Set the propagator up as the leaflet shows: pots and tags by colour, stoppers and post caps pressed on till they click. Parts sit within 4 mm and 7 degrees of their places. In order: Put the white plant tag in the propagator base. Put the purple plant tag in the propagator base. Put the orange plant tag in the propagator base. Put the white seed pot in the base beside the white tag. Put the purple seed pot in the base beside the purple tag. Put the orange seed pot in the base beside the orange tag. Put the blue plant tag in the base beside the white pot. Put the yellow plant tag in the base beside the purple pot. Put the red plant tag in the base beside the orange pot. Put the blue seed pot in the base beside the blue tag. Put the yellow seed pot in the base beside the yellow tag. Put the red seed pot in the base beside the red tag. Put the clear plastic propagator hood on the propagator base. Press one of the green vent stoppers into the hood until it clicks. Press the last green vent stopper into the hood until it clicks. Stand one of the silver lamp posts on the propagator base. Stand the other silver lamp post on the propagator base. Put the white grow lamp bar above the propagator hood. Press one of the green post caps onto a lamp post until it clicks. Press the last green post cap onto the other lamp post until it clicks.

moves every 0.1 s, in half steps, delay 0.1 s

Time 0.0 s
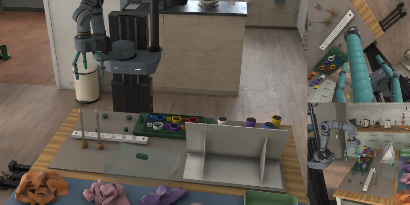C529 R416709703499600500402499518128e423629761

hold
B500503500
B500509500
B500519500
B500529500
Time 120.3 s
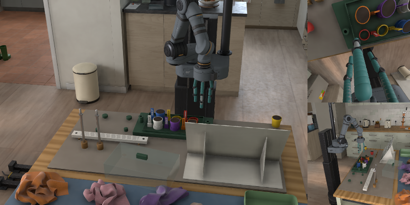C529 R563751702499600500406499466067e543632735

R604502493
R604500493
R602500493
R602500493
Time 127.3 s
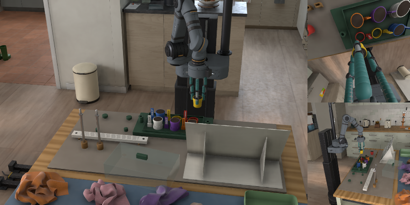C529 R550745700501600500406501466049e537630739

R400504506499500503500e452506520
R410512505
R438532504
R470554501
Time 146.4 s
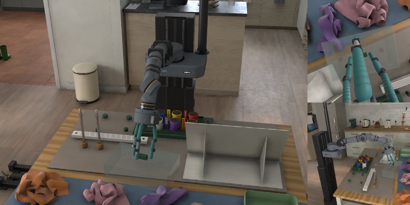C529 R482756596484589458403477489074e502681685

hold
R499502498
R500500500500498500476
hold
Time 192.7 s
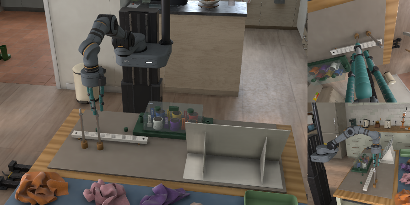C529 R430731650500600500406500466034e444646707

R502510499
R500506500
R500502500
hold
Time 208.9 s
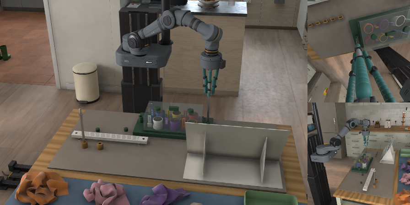C529 R566726683499600500406499466026e523646724

R470442496500500500508
R444448488
R420460483
R403474480
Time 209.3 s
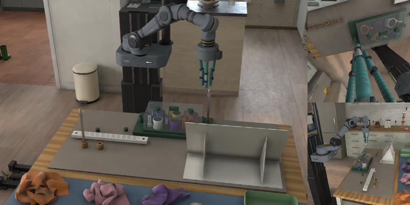C529 R559714682500600499406500466031e518640725

R399486480
R397494481
R399498480
R396500479
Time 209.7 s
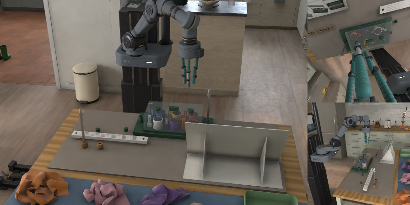C529 R537711678500600499406500466034e502633725

R396500479
R396500479
R396500479
R396500479
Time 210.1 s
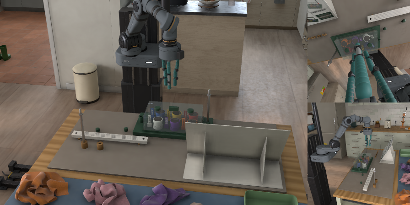C529 R514710673500600499406500466034e487629725

R396500479
R396500479
R396500479
R396500479
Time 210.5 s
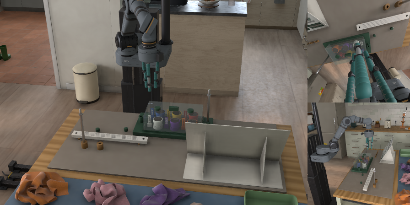C529 R491710668500600500406500466034e474628724

R398500478
R398500478
R396500479
R396500479
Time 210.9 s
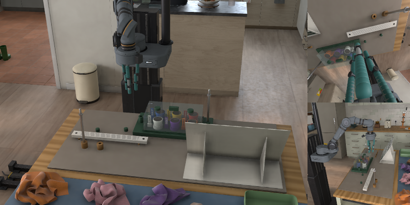C529 R468710664500600500406500466034e462629722

R396500479
R396502479
R395502477
R395502477
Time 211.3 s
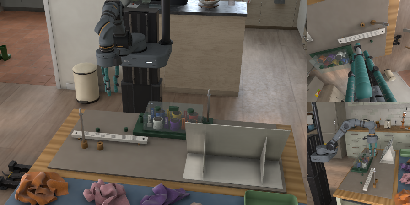C529 R445710659500600500406500466034e451634717

R398506478
R401512479498500501500
R408520480
R429528484
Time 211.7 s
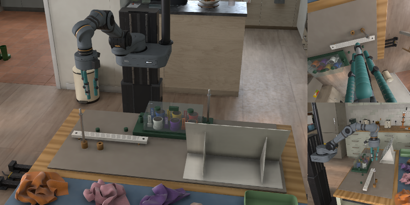C529 R422712654500600500406500466034e438644711

R455534487
R480530494
R497522497
R502514499
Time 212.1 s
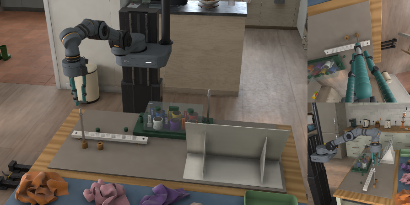C529 R411719652500600500406500466034e432653707

R501508497
R499502498
hold
hold
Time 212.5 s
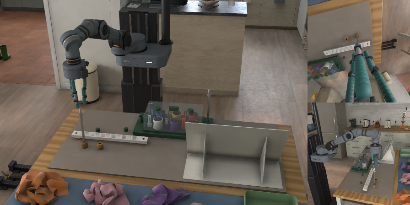C529 R411721652500600500406500466034e432652707

R497504508
R495510513
R496526511
R499538503
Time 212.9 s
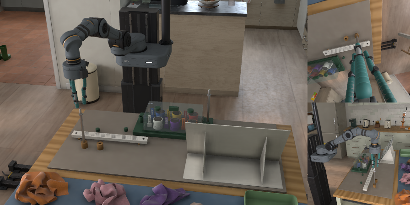C529 R410722654500600500406500466034e431650709

R502542499
R502536499
R500526500
R498518501
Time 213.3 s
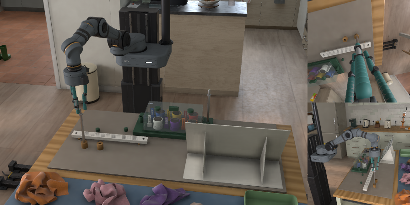C529 R411730654500600500406500466034e431650709

R497510499
R500506500
hold
hold
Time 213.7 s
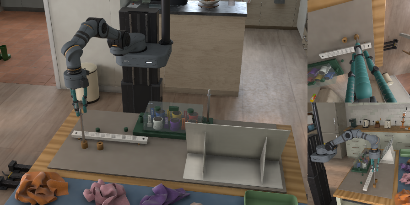C529 R410733654500600500406500466034e431650709

hold
R500500500500500500466
hold
hold
hold
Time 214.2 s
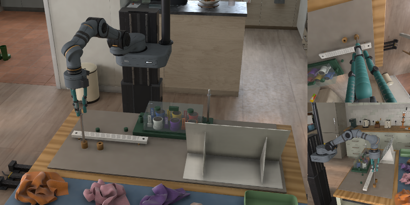C529 R410733654500600500406500466029e431650709

hold
hold
hold
hold
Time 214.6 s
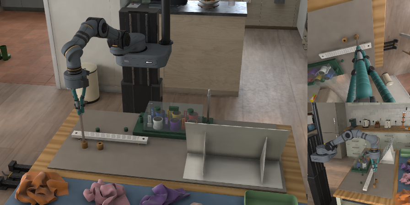C529 R410733654500600500406500466010e431650709

hold
hold
R499492498
R500484500
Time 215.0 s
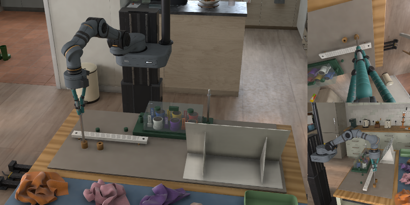C529 R410733654500600500406500466009e431650709

R500474500
R500464500
R500454500
R505450502
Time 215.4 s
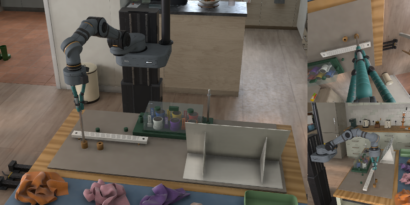C529 R410728654500600500406500466009e431649709

R525454517
R550462532
R570470548e535432552
R585478556
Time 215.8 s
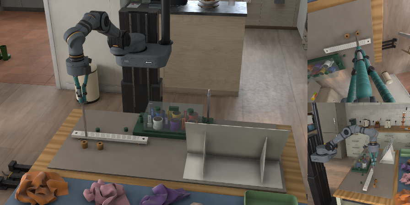C529 R416718657499600499406499466009e435641714

R587484562
R590488563
R592490562
R591490560
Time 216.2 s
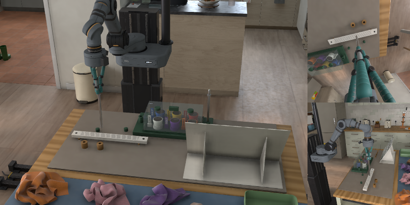C529 R435714670499600498406499466009e444627728

R589490561
R591492560
R591492560
R591492560
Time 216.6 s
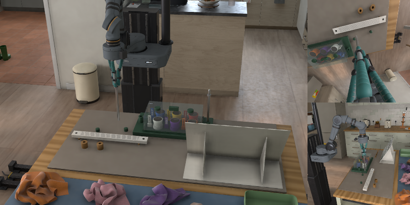C529 R455712683499600498406499466009e454620741

R588494559
R582500555
R565506541
R545512528
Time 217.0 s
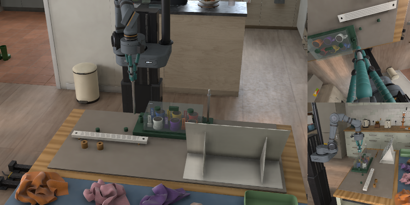C529 R474711696499600499406499466009e461617751

R524518513
R506518504
R500514500
R499510498
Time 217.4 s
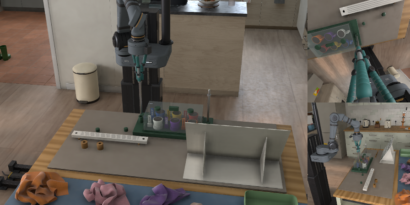C529 R480715700499600500406499466009e463616751

R500506500
R500504500
hold
R500502500
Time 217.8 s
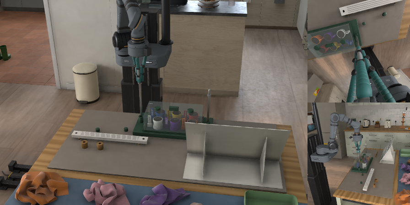C529 R480716700500600500406500466009e463617751

hold
hold
hold
R498500501
R495502504500502500500
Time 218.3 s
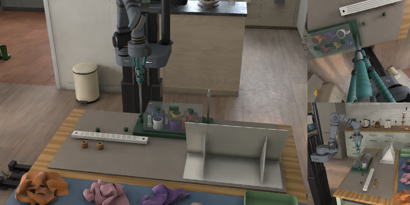C529 R480717700500600500406500466009e463617751

R495504504
R499506503
R501506502
R500504500
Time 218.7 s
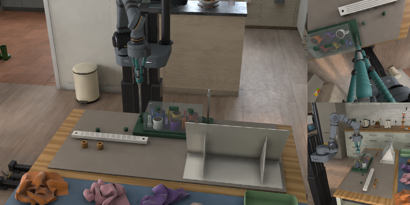C529 R479718701500600500406500467009e463617751

R500504500
hold
R500502500
R500502500
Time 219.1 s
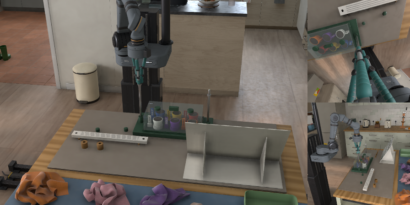C529 R479718701500600500406500467009e463617750

R500502500
R500502500
R500504500
R500508500
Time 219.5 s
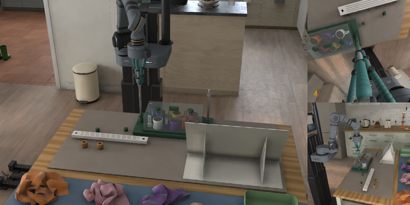C529 R479719701500600500406500467009e463617750

R500510500
R500510500
R500510500
R500512500
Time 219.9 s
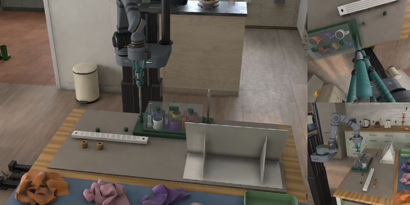C529 R479721701500600500406500467009e464617749

R500512500
R500510500
R498510501
R498510501
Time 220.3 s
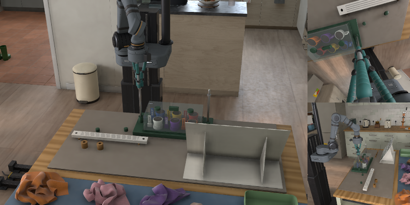C529 R479724701500600500406500467009e464617748

R500510500
R500510500
R500512500
R500510500
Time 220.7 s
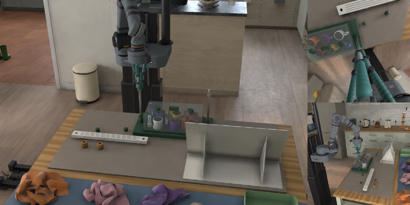C529 R479726701500600500406500467009e464618747

R500506500
R500500500
hold
hold
hold
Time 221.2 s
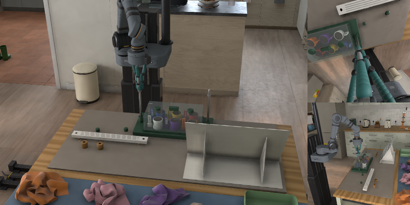C529 R479727701500600500406500467009e465618746

hold
hold
R500500500500500500517
hold
hold
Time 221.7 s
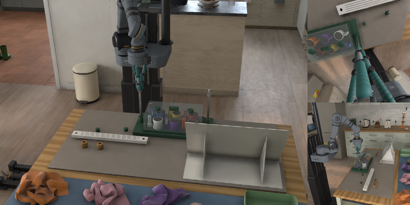C529 R479727701500600500406500467010e465618746

hold
hold
hold
hold
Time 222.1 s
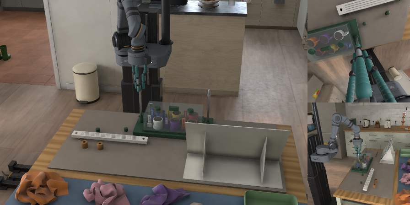C529 R479727701500600500406500467026e465618746

hold
hold
hold
R500484500
R499468498
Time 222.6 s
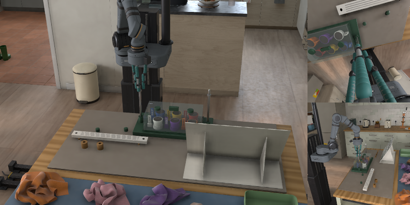C529 R479727701500600500406500467026e465618746

R490452492
R477446482502500499540
R458452466502500499540
R441466452500500500540
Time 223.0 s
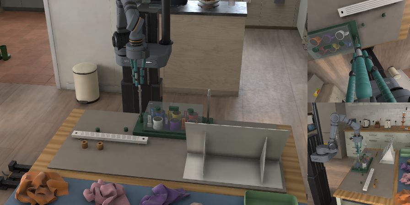C529 R477717699500600500406500467027e462617749

R428480443500500500540
R425492440500500500535
R428504443
R436514450
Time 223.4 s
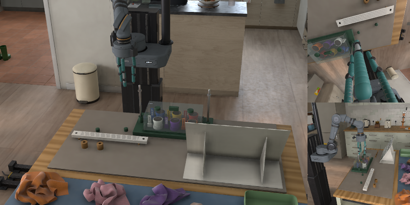C529 R462712687501600500406501466058e457619743

R445528457
R452542462
R458560466
R464574470
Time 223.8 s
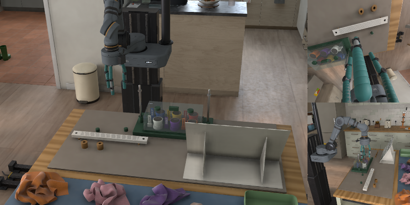C529 R450718677501600501406501466076e451624732

R471586474
R478594479
R483598488
R488598492
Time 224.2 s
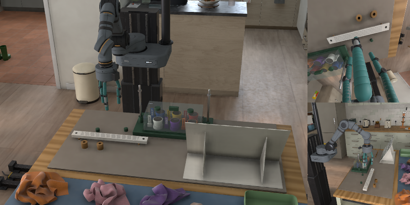C529 R443736672501600501406501466076e447632721

R493596494
R496590495
R499576498
R502558499498500501500
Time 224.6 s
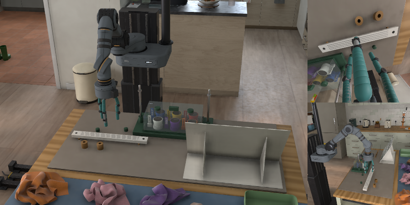C529 R441757670501600501406501466076e445642712

R503538501
R502524499498500501500
R500514500
R500508500
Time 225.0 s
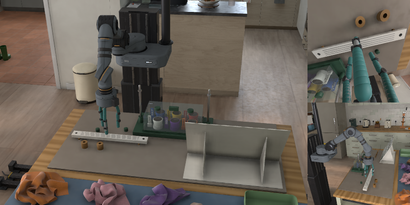C529 R441767670500600500406500466076e445648707

hold
hold
hold
R502526504
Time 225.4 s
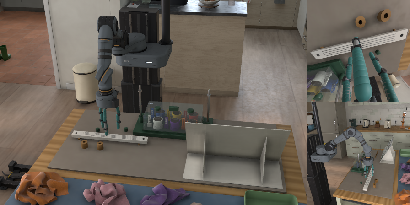C529 R441768670500600500406500466076e445648707

R501548506
R502550504
R500538500
R500526500
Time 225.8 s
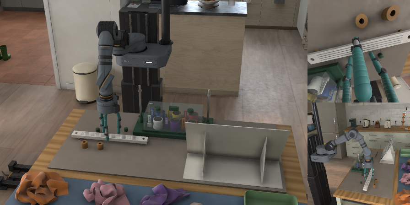C529 R441777671500600500406500466076e445653704

R500516500
R500510500
R499506498
hold
